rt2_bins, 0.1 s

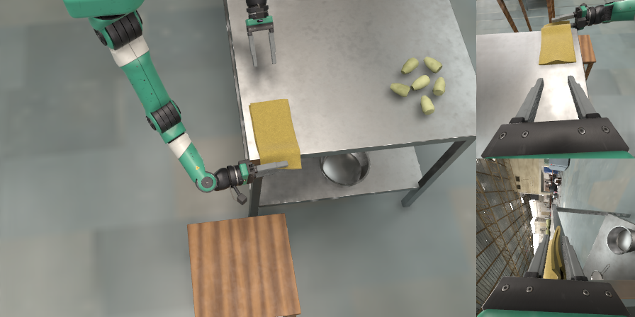R 415 -466 825, 99 12 -7, -7 -1 -100, 26. L 401 -128 900, 6 -78 -62, -100 -7 0, 50. Base. Camera 196 -1059 2316, 5 39 -92, 99 -12 1

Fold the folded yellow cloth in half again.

0 128 128 128 128 128 128 181 128 128 128 128 128 128 96 128 128 128
